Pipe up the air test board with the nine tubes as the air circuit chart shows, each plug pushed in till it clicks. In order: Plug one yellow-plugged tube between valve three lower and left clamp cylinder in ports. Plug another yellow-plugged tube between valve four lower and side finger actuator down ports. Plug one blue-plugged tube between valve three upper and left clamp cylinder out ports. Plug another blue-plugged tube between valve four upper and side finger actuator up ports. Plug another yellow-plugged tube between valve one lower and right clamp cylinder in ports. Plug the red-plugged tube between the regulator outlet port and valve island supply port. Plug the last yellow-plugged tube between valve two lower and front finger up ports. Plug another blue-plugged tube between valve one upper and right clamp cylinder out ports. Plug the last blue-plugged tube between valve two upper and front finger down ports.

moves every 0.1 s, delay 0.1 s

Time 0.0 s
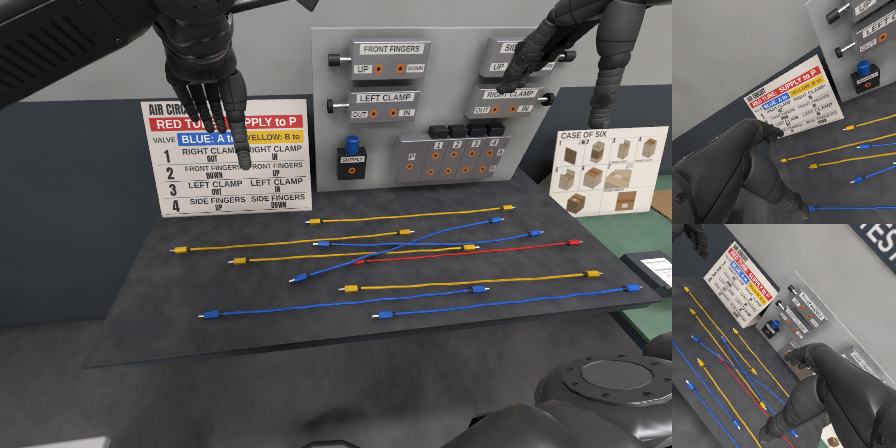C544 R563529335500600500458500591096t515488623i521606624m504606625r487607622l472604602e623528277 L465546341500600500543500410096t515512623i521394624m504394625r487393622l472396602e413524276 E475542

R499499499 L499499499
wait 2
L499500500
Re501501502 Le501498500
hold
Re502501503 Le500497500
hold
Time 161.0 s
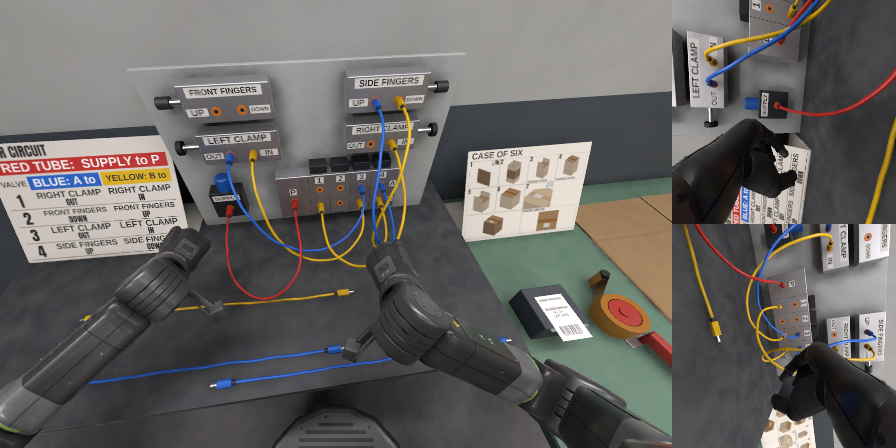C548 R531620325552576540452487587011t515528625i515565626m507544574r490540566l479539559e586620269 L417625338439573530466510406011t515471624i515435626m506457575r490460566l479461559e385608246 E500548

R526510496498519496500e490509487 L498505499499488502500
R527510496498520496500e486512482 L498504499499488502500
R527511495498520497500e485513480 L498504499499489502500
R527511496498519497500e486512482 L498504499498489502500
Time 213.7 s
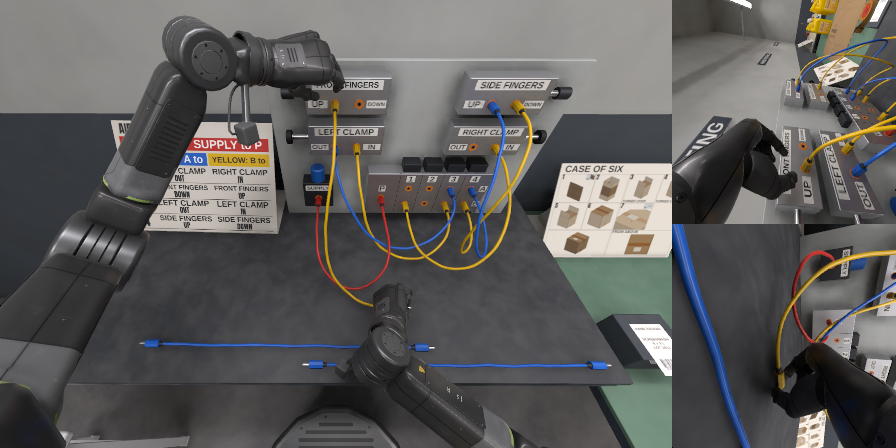C548 R539651320567570525470495595004t519536623i515565627m507545563r490543556l478542551e578631242 L495553379524564573406534500015t515474624i515433626m506456574r490459566l478460559e416579308 E500548

Rt497488502i500503499m499499507r500497504l500499503
Rt496488502i500501500m499500505r500499505l501498506
Rt496491501i500498500m499501505r500499503l500500503
Rt497494501m500501503l500500503
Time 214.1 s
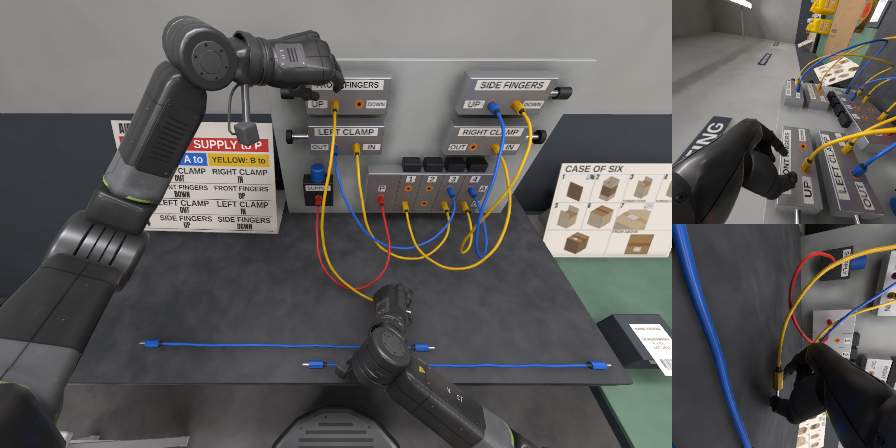C548 R539651320567570525470495595018t515524625i515569626m506544569r490541561l479540555e578631242 L495553379524564573406534500015t515474624i515433626m506456574r490459566l478460559e416579308 E500548

Rt499501500m500500502r500500502l500500502
R500494500t501505500m500500502r500500502
R500488500m500500502
R499482500500502501500t501504500r500500502l500500501
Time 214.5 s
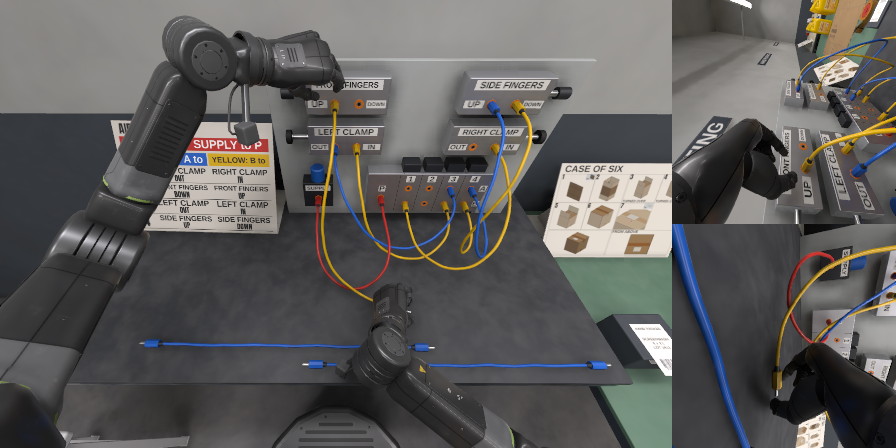C548 R539650320566571525470495595017t514524625i515567626m506544571r490541563l478540558e578631242 L495553379524564573406534500015t515474624i515433626m506456574r490459566l478460559e416579308 E500548

R498480500500505500500m500500502r500500502
R497479500500506500500l500499501
R496479500500506500500m500499501r500500502e484502512
R495478500500507500500m500499501l501499501e482501514
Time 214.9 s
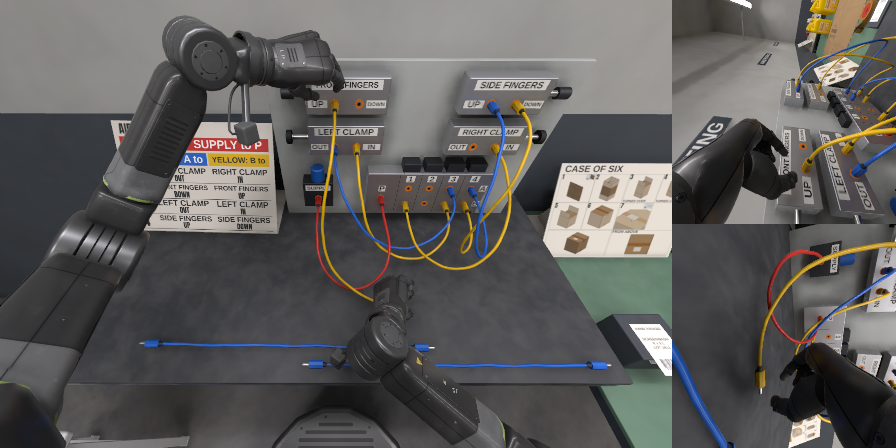C548 R538642320567571520476495597014t515526625i515567626m506544573r490540565l478539559e574631244 L495553379524564573406534500015t515474624i515433626m506456574r490459566l478460559e416579308 E500548

R495477500500509500500e478501516
R496484499500507500500
R499492500
R500498499
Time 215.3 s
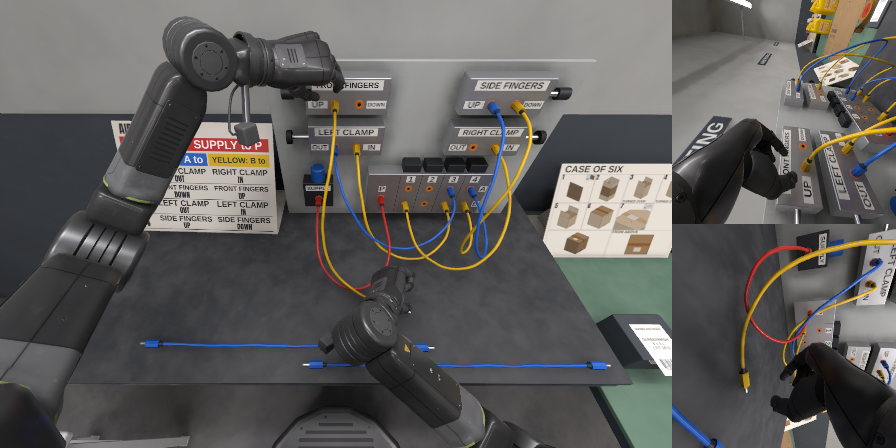C548 R536635320569571514486494599014t515526625i515567626m506543574r490540566l479539560e567632249 L495553379524564573406534500015t515474624i515433626m506456574r490459566l478460559e417579308 E500548

hold
hold
R500507501500507500500t500502500i500498500
R498515503500515500500
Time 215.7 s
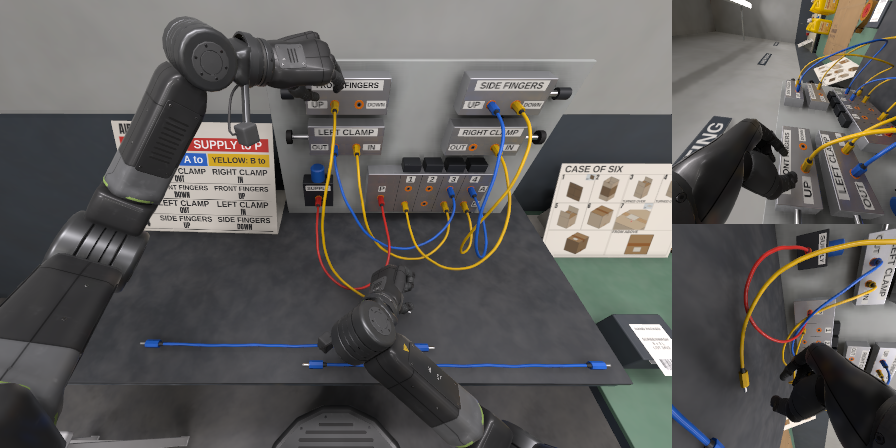C548 R536635320569571513487494599014t515526625i515567626m506543574r490540566l479539560e566632250 L495553379524564573406534500015t515474624i515433626m506456574r490459566l478460559e416579308 E500548

R497518504500519499500
R498518504500519499500
R499517504501517500500
R499517503501515500500
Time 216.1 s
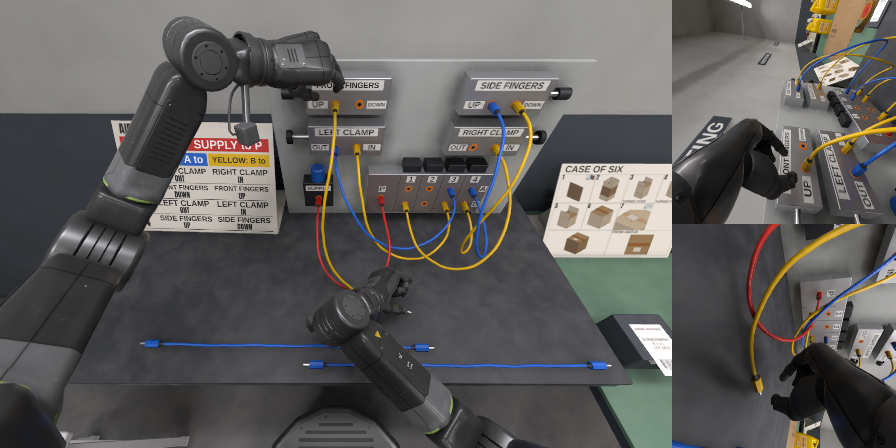C548 R536643321571570495512495599011t515528625i515565626m506543574r490540566l479539560e557632251 L495553379524564573406534500015t515474624i515433626m506456574r490459566l478460559e417579308 E500548

R500516502500512500500
R500515501500509500500
R500513500500505501500
R500511499
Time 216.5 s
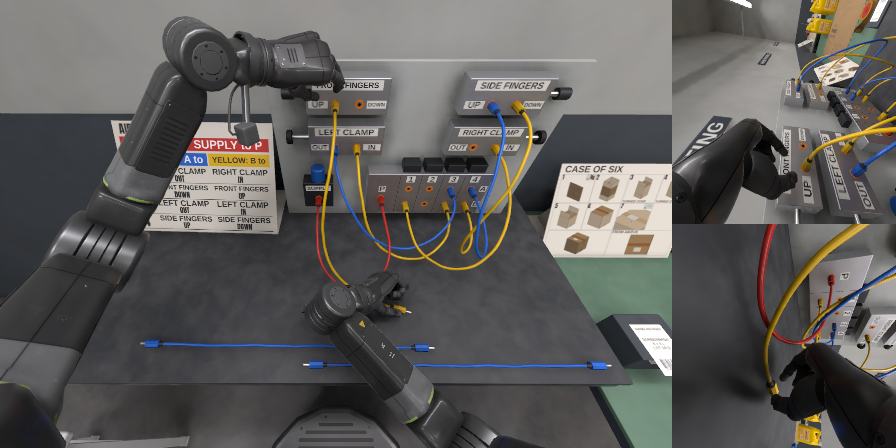C548 R535649322569570484528494596011t515528625i515565626m506543574r490540566l479539560e550632252 L495553379524564573406534500015t515474624i515433626m506456574r490459566l478460559e417579308 E500548

R501507499500501500500
R501502499
R501501499500500500500
Rt503500500
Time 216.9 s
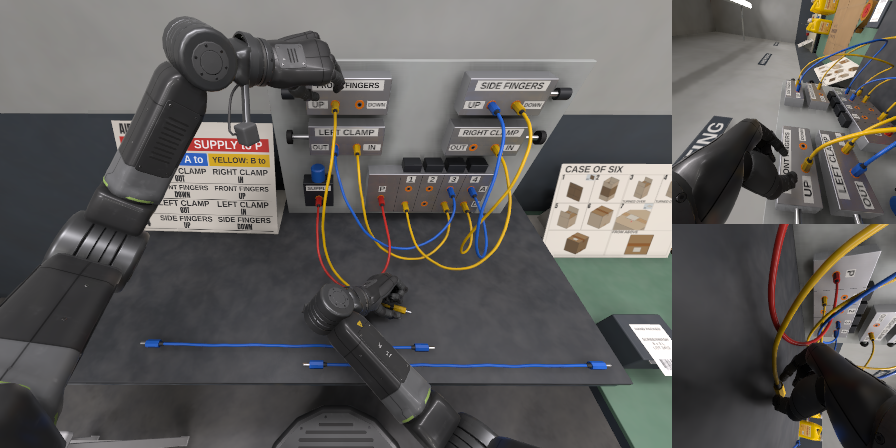C548 R535652322569570483529494595011t512529625i515565626m506543574r490540566l479539560e549632252 L495553379524564573406534500015t515474624i515433626m506456574r490459566l478460559e417579308 E500548

hold
Rt503506500i500494500
hold
Rt503506500i501493500
Rt503507500i501493500
Rt503503500i501493500
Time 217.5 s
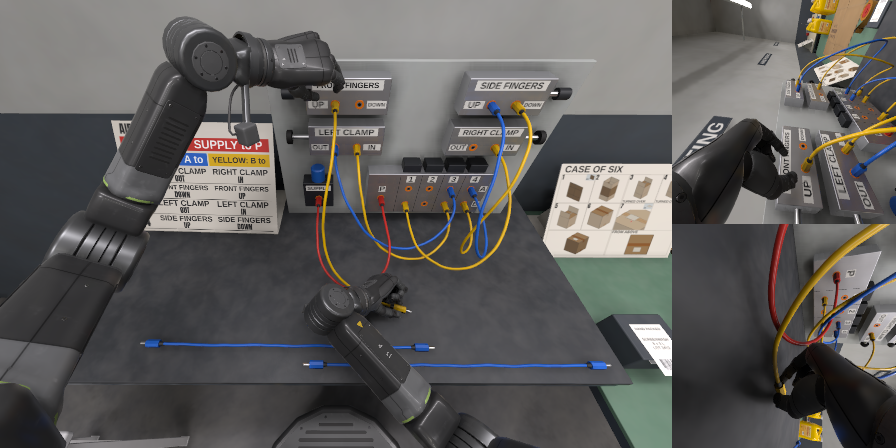C548 R535652322569570483529494595005t512532625i515561626m506543574r490540566l479539560e549632252 L495553379524564573406534500015t515474624i515433626m506456574r490459566l478460559e417579308 E500548

Rt503511497i502489496m500500499r500500499l500500499
Rt504521492i504480491m500500497r500500497l500500497
Rt505529487i505473485
R501494499m500500497r500500497l501500497
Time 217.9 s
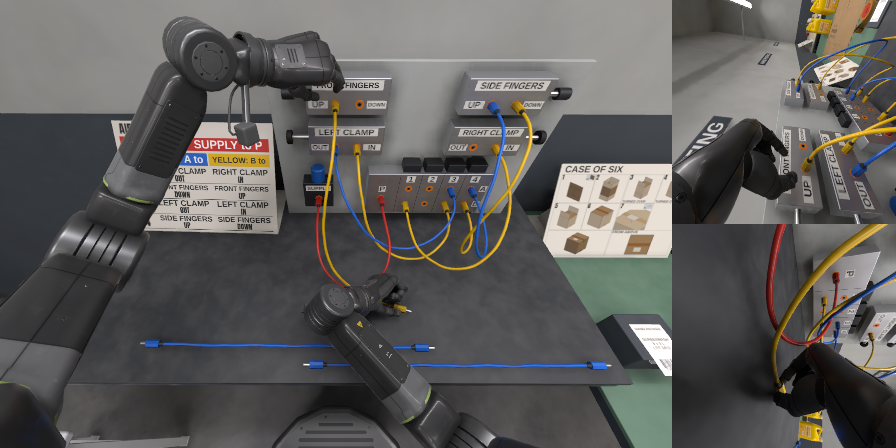C548 R535652322569570483529494595002t513534625i516559626m506543573r490540565l479539559e549632252 L495553379524564573406534500015t515474624i515433626m506456574r490459566l478460559e417579308 E500548

R500482500t504527489i504471487m500500497r500500497l501501497
R502470505499497500500t505523491i503475489m500500497
R504466511498494499500t505516495i501483494m500500497r500500497l500500498
R508468516497491498500t506513496i501486495m500500497r499500497l500500498
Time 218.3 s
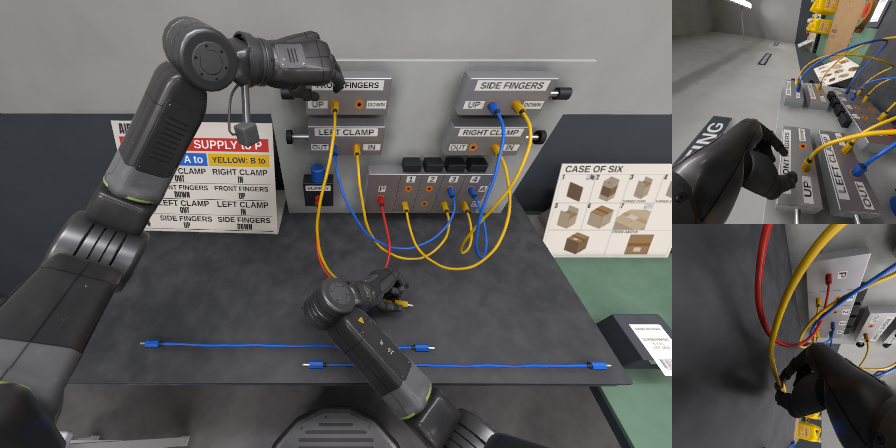C548 R535645323569570484528495596000t511535624i517558626m506544569r491540561l479540555e549632254 L495553379524564573406534500015t515474624i515433626m506456574r490459566l478460559e417579308 E500548

R510470519496488498500m500500497l500500498e503497513
R512473520496486497500m500500497r500501497l500501498e506497511
R512477521495484497500t504516495i503484494m500500497r500501498l500501498
R513480521495482496500t503519494i503482493
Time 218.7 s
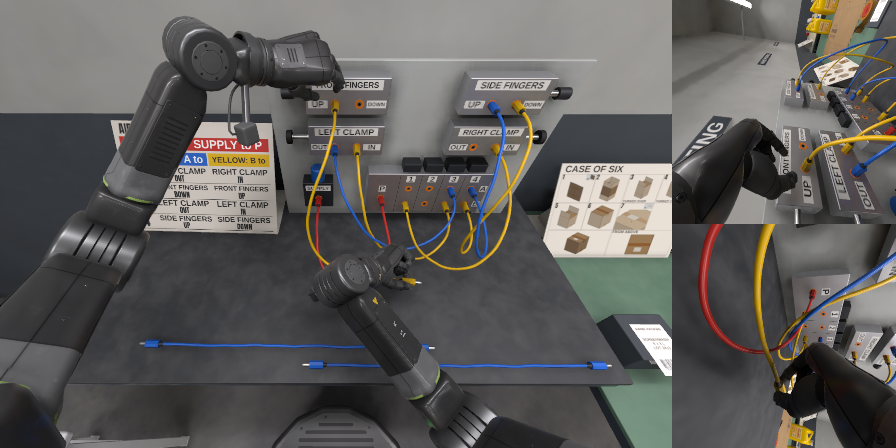C548 R539633330573568491512500599002t514534624i516558626m506544566r490540558l479540553e551630260 L495553379524564573406534500015t515474624i515433626m506456574r490459566l478460559e416579308 E500548

R512484520494482496500t504521493i504479492m500501498r500501499l500501499
R510488517495482496500t504524491i504477490e523495513
R510490516495482497500t504526490i504474488r500501499e526494513
R509492514494482497500t505528489i500472486r499501499e525494509
